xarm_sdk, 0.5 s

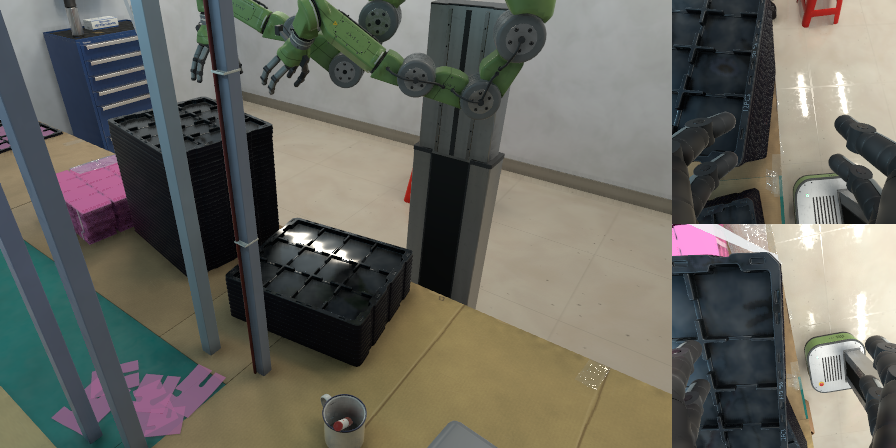R 307 -666 493, 0 0 -100, -99 17 0, 126, tips 18 -74 147, 18 74 147, -18 74 147, -18 -74 146. L 294 -400 505, -6 -57 -82, -100 10 0, 79, tips 18 48 147, 18 -47 147, -18 -48 147, -18 48 147. Camera 1340 605 909, -67 -52 -53, -61 79 -1
right.set_servo_cartesian([307.4, -665.6, 492.8, 180.0, 0.1, -99.7])
right.set_gripper_position(850)
right.move_thumb(18.1, -74.0, 146.7)
right.move_index(18.4, 73.7, 146.8)
right.move_middle(-18.4, 73.7, 146.9)
right.move_ring(-18.4, -73.7, 146.2)
left.set_servo_cartesian([293.6, -399.9, 505.2, 179.9, -34.9, -95.5])
left.set_gripper_position(535)
left.move_thumb(18.5, 48.2, 147.0)
left.move_index(18.4, -47.2, 147.0)
left.move_middle(-18.4, -48.0, 146.8)
left.move_ring(-18.4, 47.7, 146.8)

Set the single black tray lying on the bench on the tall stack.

right.set_servo_cartesian([305.9, -663.5, 492.7, 179.9, 0.2, -99.7])
right.move_thumb(18.1, -74.8, 146.4)
right.move_index(18.4, 73.9, 146.7)
right.move_middle(-18.4, 73.2, 146.5)
left.set_servo_cartesian([293.8, -398.9, 505.5, 179.9, -34.8, -95.5])
left.set_gripper_position(539)
left.move_thumb(18.5, 48.5, 147.0)
left.move_index(18.4, -47.6, 147.0)
left.move_middle(-18.4, -48.4, 146.8)
left.move_ring(-18.4, 47.5, 146.6)
